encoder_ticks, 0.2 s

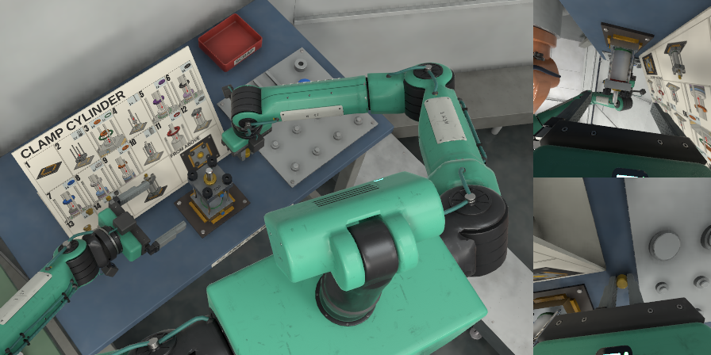R joints 61 29 -88 91 -116 78 52, 561 -111 8, 0 0 -100, 21 -98 0, 19. L joints 44 64 -84 114 -5 21 55, 463 134 138, 26 -94 -21, 96 26 0, 110. Torso joints 763. Base. Camera -90 230 1436, 36 -22 -91, -46 -89 4
2741,2383,1042,3085,726,2933,2643,19,2546,2774,1094,3344,1989,2285,2671,110,763,0,0,2048

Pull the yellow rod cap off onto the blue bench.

2739,2383,1042,3087,725,2932,2645,11,2546,2774,1094,3344,1989,2285,2671,110,763,0,0,2048
